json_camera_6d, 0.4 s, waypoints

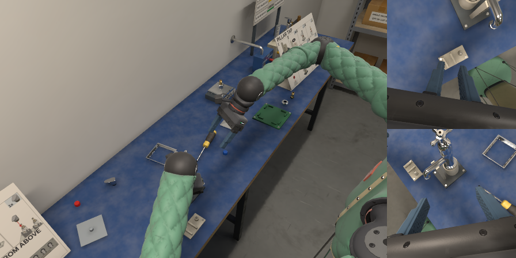R 87 28 1061, -49 78 39, -41 -61 68, 80. L -28 223 931, 2 58 82, 98 -18 11, 24. Base. Camera 965, -3 -73 -68
{"right": {"position": [0.087, 0.028, 1.061], "rotation": [-0.766, -0.172, -0.620, -0.413, -0.608, 0.678], "gripper": 0.080}, "left": {"position": [-0.028, 0.223, 0.931], "rotation": [-0.211, -0.795, 0.569, 0.977, -0.183, 0.107], "gripper": 0.024}, "base": [0.000, 0.000, 0.000]}

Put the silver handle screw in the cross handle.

{"right": {"position": [0.087, 0.028, 1.061], "rotation": [-0.765, -0.172, -0.620, -0.413, -0.608, 0.678], "gripper": 0.080}, "left": {"position": [0.009, 0.288, 1.023], "rotation": [-0.413, -0.615, 0.671, 0.910, -0.302, 0.283], "gripper": 0.024}, "base": [0.000, 0.000, 0.000]}
